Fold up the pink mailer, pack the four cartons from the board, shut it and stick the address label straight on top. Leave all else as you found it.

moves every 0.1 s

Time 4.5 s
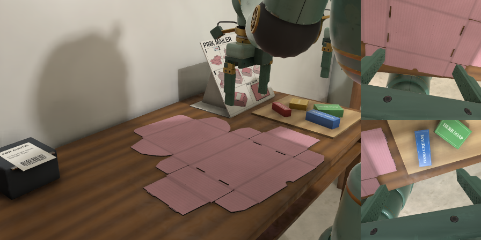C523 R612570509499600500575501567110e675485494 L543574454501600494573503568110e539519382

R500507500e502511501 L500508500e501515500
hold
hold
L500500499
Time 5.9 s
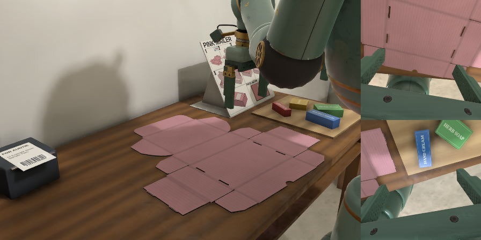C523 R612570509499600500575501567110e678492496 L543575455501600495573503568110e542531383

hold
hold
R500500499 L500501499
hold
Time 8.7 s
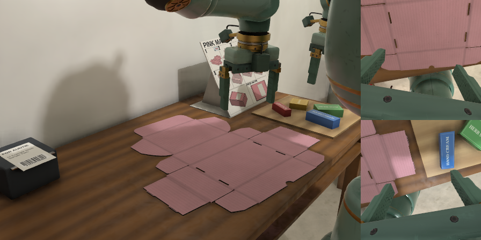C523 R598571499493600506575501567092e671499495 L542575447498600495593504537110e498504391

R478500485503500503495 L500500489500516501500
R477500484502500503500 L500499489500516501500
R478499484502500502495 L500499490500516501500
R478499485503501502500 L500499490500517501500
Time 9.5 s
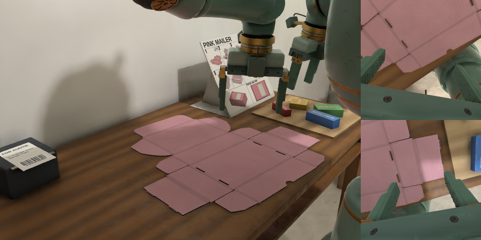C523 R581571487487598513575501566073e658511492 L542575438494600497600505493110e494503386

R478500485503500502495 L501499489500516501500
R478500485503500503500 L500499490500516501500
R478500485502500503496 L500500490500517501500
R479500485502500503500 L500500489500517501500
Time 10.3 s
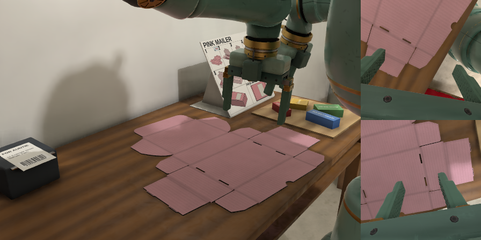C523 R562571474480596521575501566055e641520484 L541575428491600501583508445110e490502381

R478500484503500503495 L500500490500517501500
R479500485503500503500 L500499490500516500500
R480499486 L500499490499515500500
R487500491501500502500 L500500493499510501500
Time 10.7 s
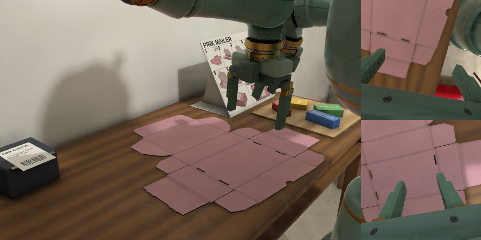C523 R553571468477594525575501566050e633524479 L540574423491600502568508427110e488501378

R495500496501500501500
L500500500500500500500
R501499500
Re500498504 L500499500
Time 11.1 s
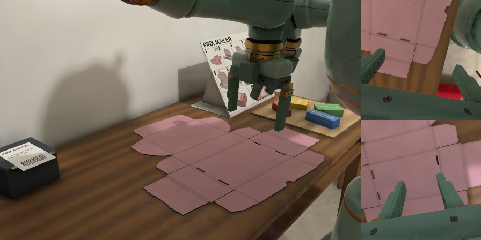C523 R553571468476594525575501566050e632524478 L540575423491600502567508427110e488500378

hold
hold
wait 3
R501500500
hold
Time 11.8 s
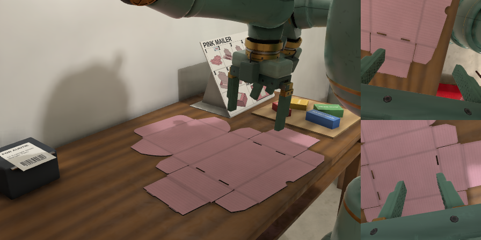C523 R553571468476594525575501566050e632524479 L540574423491600502568508427110e488501378

hold
hold
R500501500e501504497 L500502500
R500506500e504514490 L500507499e500507500
R500513499e505525483 L500514499e499514500
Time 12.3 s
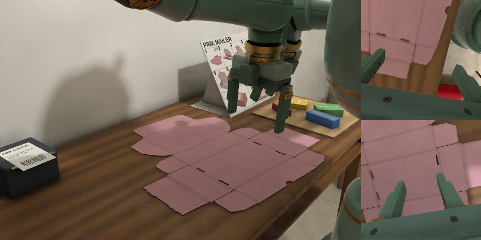C523 R553573468476594525575501566050e633526478 L540577423491600502568508427110e488502378

R500520499e505532481 L500520499e499521500
R500525500500500500500e505534480 L500525500e500525500
R500527500e505533481 L500526500e500525501
R500524500e503530484 L501524500e499523501
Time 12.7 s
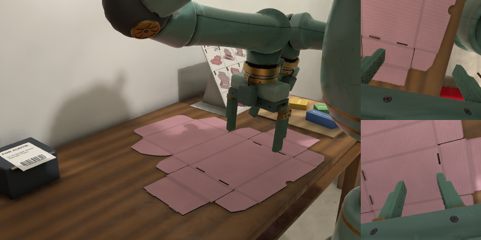C523 R553582468477594525575501566050e635539470 L540586423491600502568508427110e488511378

R501521500e502528487 L501521500e498522501
R500520500e502527487 L500520500e498522501
R500521500e502527486 L500520500e498522501
R500520499e501527486 L500520500e498522501
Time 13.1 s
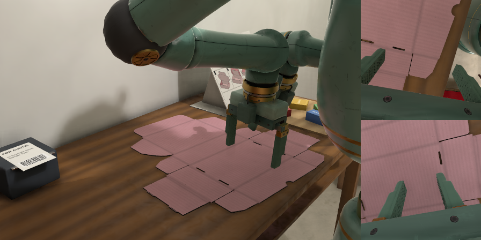C523 R553593468477594525575501566050e635551464 L540596423491600502568508427110e487521379

R500520499e501527485 L500521500e498523502
R500520500e501527484 L500521500e498523502
R500520500e500527481 L500520500e497522502
R500520500e500527477 L500519500e497522502
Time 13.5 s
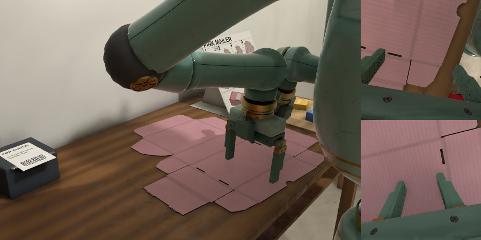C523 R553601468476594525575501566050e636562457 L540605423491600502567508427110e487530380

R500517500e498527473 L500517500e496521502
R500510500e497523471 L500511500e496517503
Re497512475
hold
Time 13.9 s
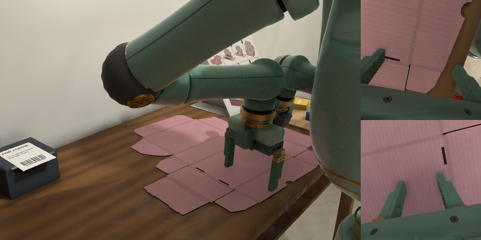C523 R553605468476594525575501566050e635571446 L540608423491600502568508427110e485537381

hold
hold
hold
R500503500 L501504499
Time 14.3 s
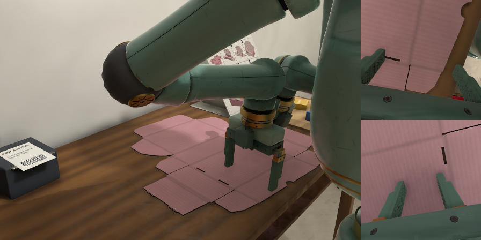C523 R553605468476594525575501566050e634571445 L540608423491600502568508427110e485537381

R501506500 L501508499
R500508500 L501510499
R500508500 L501510500
R500508500 L501511500
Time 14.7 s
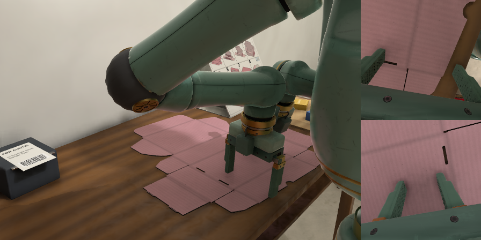C523 R553608468477594525575501566050e635571446 L540613423491600502568508427110e487539380

R500507500 L501510500
R500504500 L500506499
hold
L500500500501500500500
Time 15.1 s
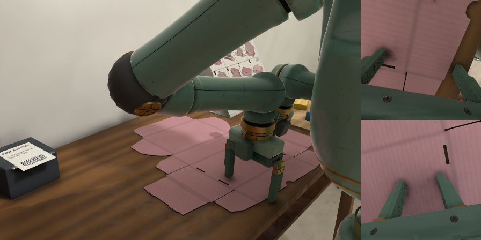C523 R553610468476594525575501566050e635571447 L540615423491600502568508427110e487540380

hold
hold
R501501500
R501503500
R500505500
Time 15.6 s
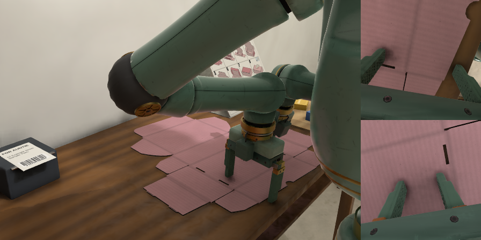C523 R553610468476594525575501566050e636571447 L540615423491600503568508427110e487540379

R500507500
R500508500
R500509500500500500500 L500500500
hold
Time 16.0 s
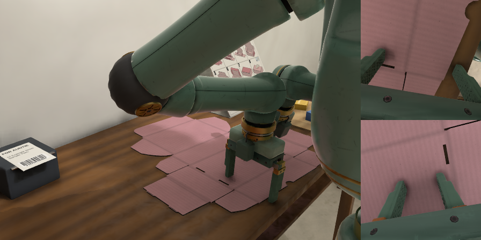C523 R553610468476594526575501566050e636571447 L541615423491600503568508427110e487540379

hold
hold
L498500502
L498501503
L498501504
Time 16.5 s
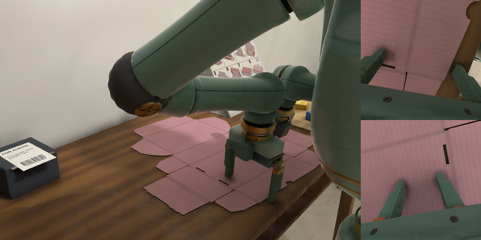C523 R553610468476593526575501566050e636571447 L540615423491600503568508427110e487540379

L498501504
hold
hold
R500508500
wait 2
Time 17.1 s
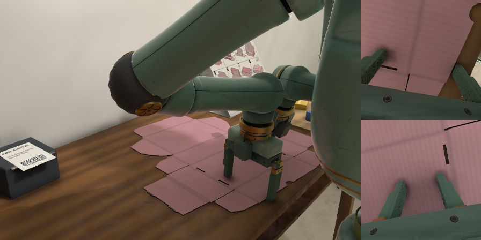C523 R553610468476593526575501566050e636571447 L540615424491600503568508427110e488540380

hold
hold
L499501500
hold
hold
L500501501
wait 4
L499501502
L498501502
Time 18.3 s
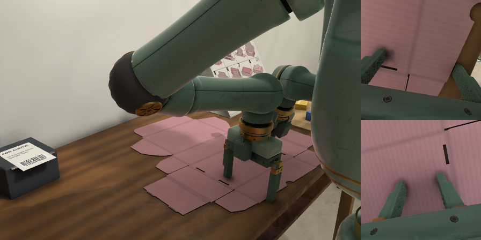C523 R553610468476593526575501566050e636571447 L540616424491600502567508427110e488540380

L498501503
hold
L498500503
hold
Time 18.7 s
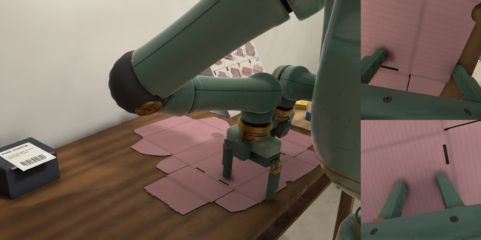C523 R553610468476593526575501566050e636571447 L539616425491600502568508427110e487540380

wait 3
L499501502
hold
hold
R500509500 L498500502
hold
L498499502
L498497502
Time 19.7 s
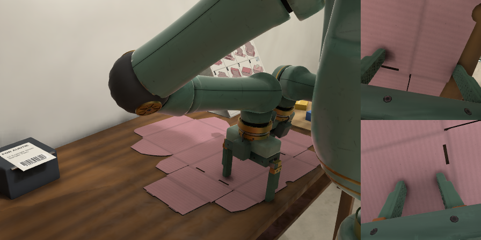C523 R553610468476593526575501566050e636571447 L539615425491600503568508427110e487540380

L498496503
L499496503
L499496502
L499495503
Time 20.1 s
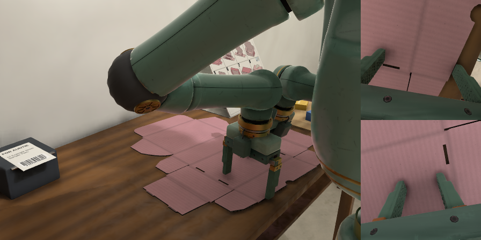C523 R553610468476593526575501566050e636571447 L539614425491600503567508427110e487539380

L498495502
L499495501
L498494502
L498494503
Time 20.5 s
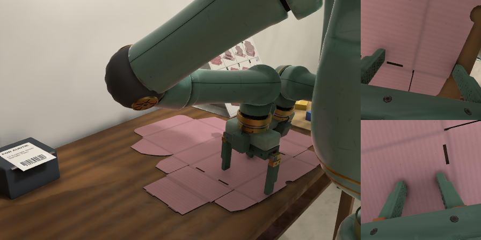C523 R553610468476593526575501566050e636571447 L539612426491600503567508427110e486538381

L497495503
L497495503
L497495504
L497495504
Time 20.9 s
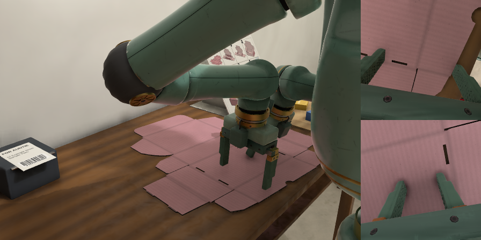C523 R553610468476593526575501566050e636571447 L537609427491600503568508427110e485536381

L496495504
L496494503
L497495504
L497495504
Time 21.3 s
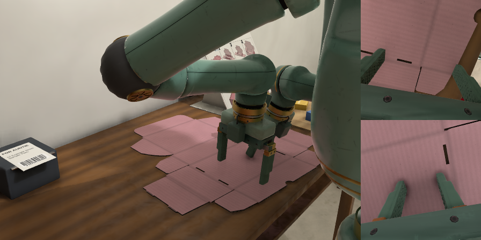C523 R553610468476593526575501566050e636571447 L536607428491600503568508427110e485535382

L496495505
L496496504
hold
hold
hold
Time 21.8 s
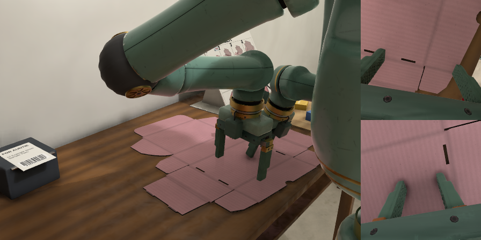C523 R553610468476593526575501566050e636571447 L535606429491600503568508427110e484534382

L503503499
L506506497
L507507496499500500500
L506507497
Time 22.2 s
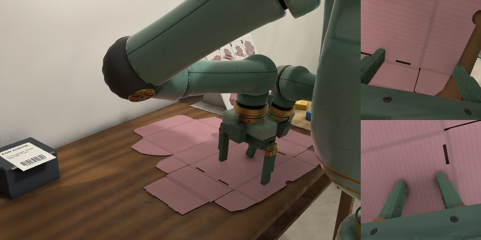C523 R553610468476593526575501566050e636571447 L537608428491600502568508427110e485535383

L507507497
L507508496500500499500
L506508497
L505507497
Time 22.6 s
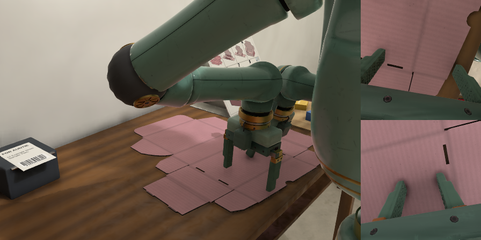C523 R553610468476593526575501566050e636571447 L540611427492600502568507427110e487538382

L505508498
L504509499499500500500
L502509500
L500509500
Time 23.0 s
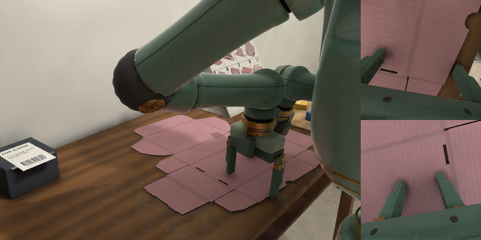C523 R553610468476593526575501566050e636571447 L542615426491600501568507427110e488540383

L499506501
hold
hold
hold
L500500500
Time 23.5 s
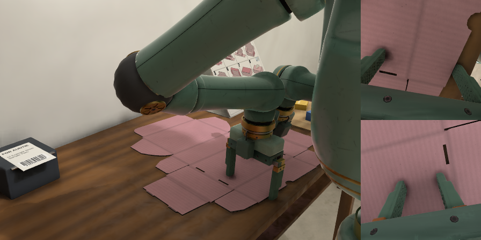C523 R553610468476593526575501566050e636571447 L541616426492600501568507427110e489540382

hold
hold
L499500502
L498500503
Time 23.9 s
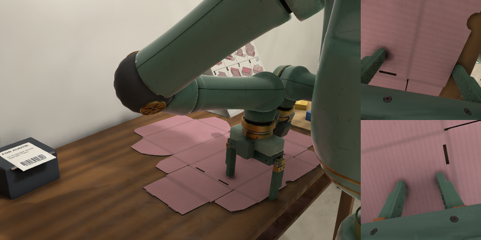C523 R553610468476593526575501566050e636571447 L541616426492600501568507427110e489540382

L497500503
L497500503
L496500504
hold
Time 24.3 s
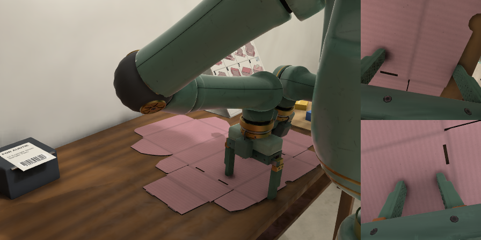C523 R553610468476593526575501566050e636571447 L541616427492600501568506427110e489540383

L498500503
L498500503
hold
hold
hold
L497500503
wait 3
L497498504
L497496504
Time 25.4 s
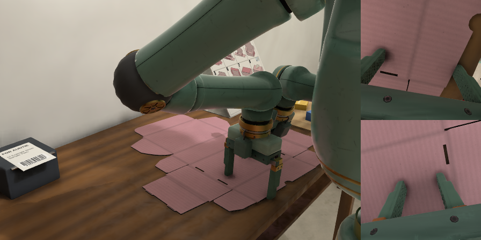C523 R553610468476593526576501565050e636571447 L541616427492600501567506426110e489540383

L498494504
L498494504
hold
hold
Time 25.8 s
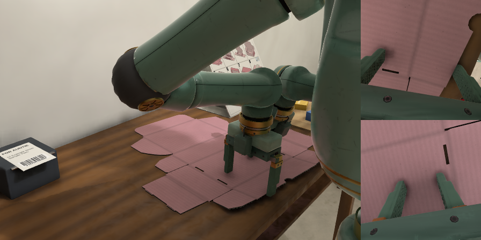C523 R553610468476593527576501565050e636571447 L540614427492600501567506426110e488539383

L498498504
hold
hold
L498497504
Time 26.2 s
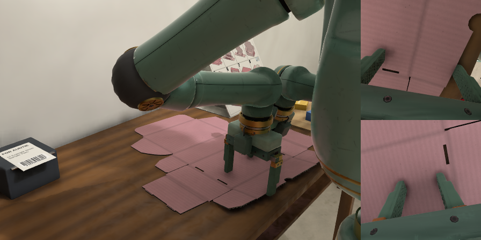C523 R553610468476593527576501565050e636571447 L540614427492600501567506426110e488539383

L497494504
L497492504
L497492505
L497492505
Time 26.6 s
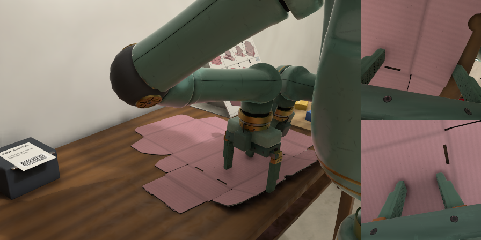C523 R553610468476593527576501565050e636571447 L540612427492600501567506426110e487538383

L496491505
L496490506
L496490507
L495491507
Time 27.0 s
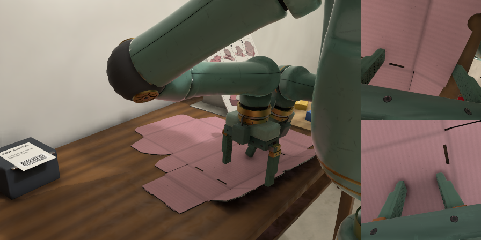C523 R553610468476593527576501565050e636571447 L539608428492600501567506426110e486536384

L495492507
L495492507
L494492508
L494493508
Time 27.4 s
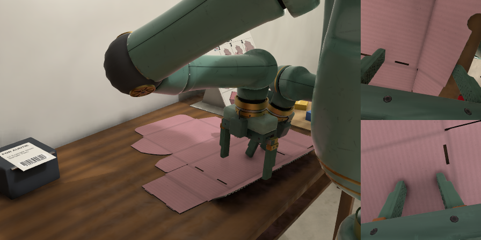C523 R553610468476593527576501565050e636571447 L538605430492600500567506426110e485534385

L494493508
L494493508
L494494508
L494495508
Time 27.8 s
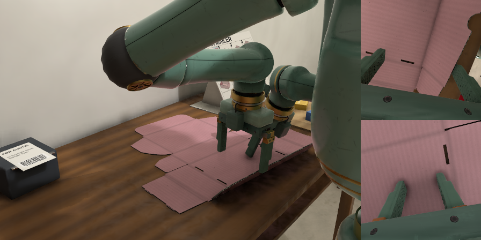C523 R553610468476593527576501565050e636571447 L536602432492600501567506426110e484532386

L493495508
L494495508
L494496507
L495497506
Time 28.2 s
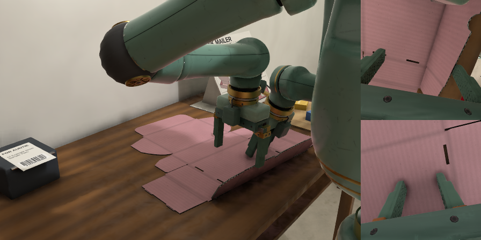C523 R553610468476593527576501565050e636571447 L534601434492600501567506426110e484530387

L495498505
hold
hold
hold
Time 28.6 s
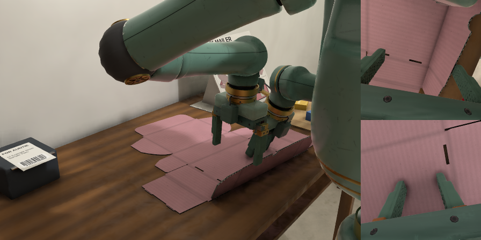C523 R553610468476593527576501565050e636571447 L534600435492600501567506426110e483530387

L495500505
L492500509
L491501510
L492502510
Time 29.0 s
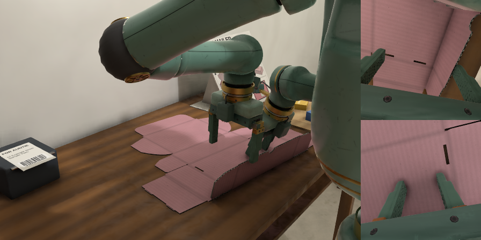C523 R553610468476593527576501565050e636571447 L532600437492600501567506426110e483529387

L492502509
L492502508
L492502508
L492502509
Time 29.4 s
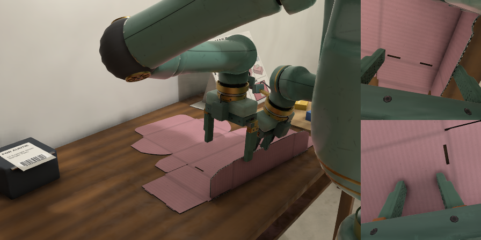C523 R553610468476593527576501565050e636571447 L529600440492600501568506427110e483529388

L492502508
L493503507
L494504507
L494504507
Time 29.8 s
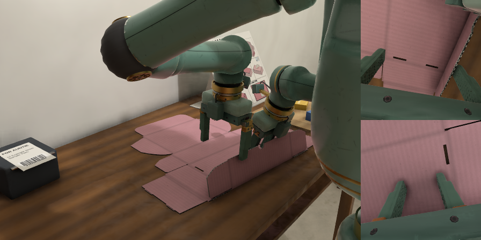C523 R553610468476593527576501565050e636571447 L527601443492600501568506427110e484529389

L494503506
L495503505
hold
L498502502
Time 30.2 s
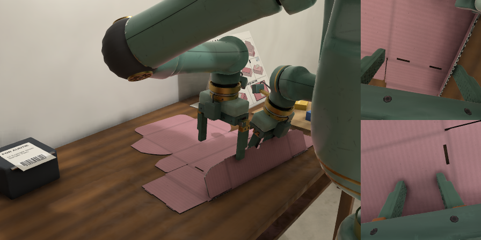C523 R553610468476593527576501565050e636571447 L526602444492600501568506427110e484529389

hold
hold
hold
L501500498
L504499494
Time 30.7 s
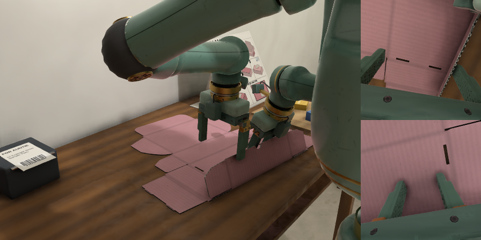C523 R553610468476593527576501565050e636571447 L526602443492600501568506427110e484529389

L505498492
L506499492
L506500493
L506501493
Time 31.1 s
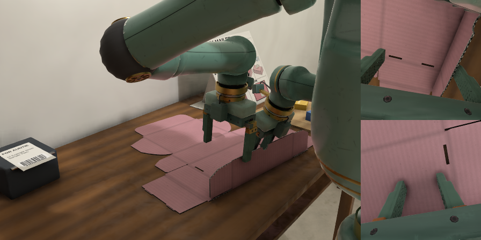C523 R553610468476593527576501565050e636571447 L529601440492600501568507427110e484529388

L506502493
L505502494
hold
hold
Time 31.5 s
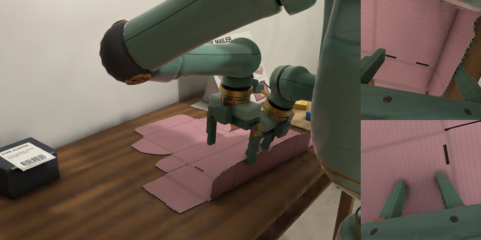C523 R553610468476593527576501565050e636571447 L531601438492600501568507427110e484530387

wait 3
L502502498
L504503496
L505505494
L506505493
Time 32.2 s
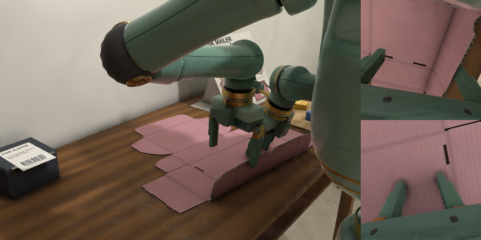C523 R553610468476593527576501565050e636571447 L532602436492600501568507427110e484531387

L506506493
L506506493
L505506494
L504505495
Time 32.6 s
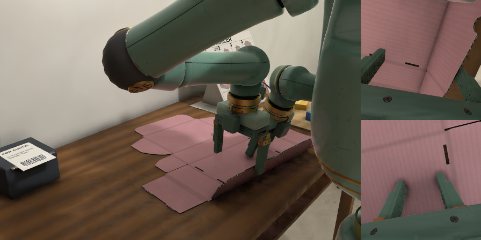C523 R553610468476593527576501565050e636571447 L535605433492600501568507427110e485533386

L503503497
L501501499
hold
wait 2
R501505498 L501500500
